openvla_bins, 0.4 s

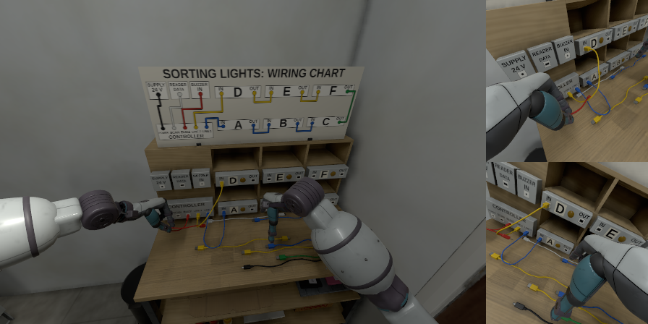R 91 229 681, -17 87 46, -12 -48 87, 84, tips 21 -13 152, 22 126 154, 9 55 93. L -284 245 684, 35 82 46, -17 54 -82, 0, tips 23 -47 154, 26 -67 156, 9 -56 79. Base. Head 0 29. Camera 696, 0 -88 -48

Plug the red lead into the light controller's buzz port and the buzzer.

128 128 128 128 128 128 180 128 128 128 128 128 128 128 128 128 124 127 127 128 154 143 0 128 128 128 128 128 128 128 128 128 128 128 128 128 128
